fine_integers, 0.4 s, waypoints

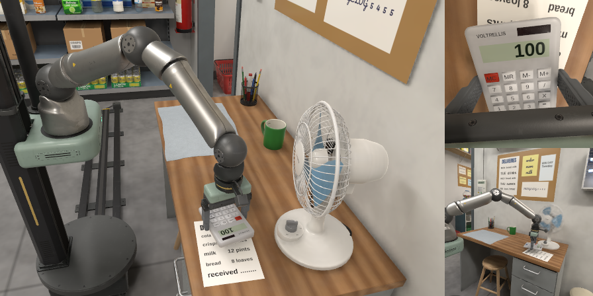R 474 -490 55, 0 1 -100, -99 -17 0, 99. Base. Camera 279 -1102 709, 23 80 -55, 97 -25 4
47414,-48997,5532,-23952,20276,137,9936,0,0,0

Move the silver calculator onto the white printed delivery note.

46813,-53702,3973,-21527,22934,10,8937,0,53,0
